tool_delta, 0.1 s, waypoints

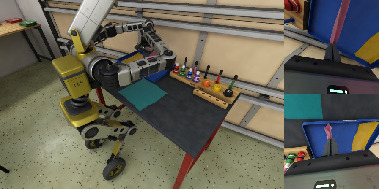R 11 492 968, -4 98 20, -84 -14 53, 2. L 103 495 1123, 29 96 2, -82 23 52, 2. Base. Camera 648, -2 66 75, 100 3 0

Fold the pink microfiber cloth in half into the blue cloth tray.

R480496507497497521502 L482469513503496520502 B500500500
